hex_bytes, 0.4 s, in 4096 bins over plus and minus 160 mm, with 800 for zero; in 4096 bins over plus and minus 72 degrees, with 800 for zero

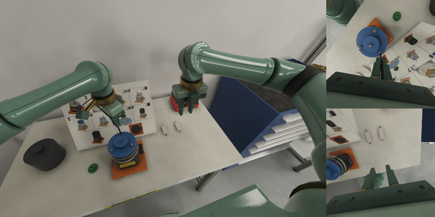R 88 365 340, 0 100 0, 96 0 28, 30. L -184 397 306, 1 100 0, -76 0 65, 4. Base. Camera 628, 0 72 70, 100 0 0

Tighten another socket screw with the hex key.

800800800800800800BB380A7FF7BF803805AA8FFF800800800
